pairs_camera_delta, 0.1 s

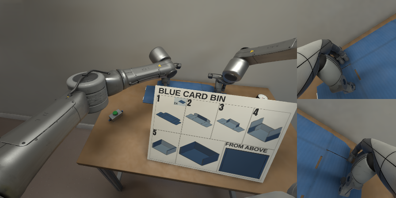R 384 -26 784, 0 78 62, 34 -59 73, 30, tips 14 19 122, 16 82 123, 6 47 80, -11 44 71. L 107 -78 808, 11 82 56, -19 57 -80, 62, tips 12 -11 134, 25 -90 136, 7 -89 135, -11 -91 131. Base. Head -9 47. Camera 1406, 0 -68 -73

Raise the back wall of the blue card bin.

R: position x=-38 y=+2 z=+0 rotation rx=-0.4 ry=-0.1 rz=-0.1 grip=+1 thumb thumb_x=+0 thumb_y=+0 thumb_z=+0 index index_x=+0 index_y=+0 index_z=+0 middle middle_x=+0 middle_y=+0 middle_z=+0 ring ring_x=+0 ring_y=+0 ring_z=+0 | L: position x=-38 y=+3 z=+1 rotation rx=-0.6 ry=+0.0 rz=-0.1 grip=+2 thumb thumb_x=+0 thumb_y=+0 thumb_z=+0 middle middle_x=+0 middle_y=-3 middle_z=+1 ring ring_x=+0 ring_y=+0 ring_z=+0 | base forward=+0 left=+0 turn_left=+0.0
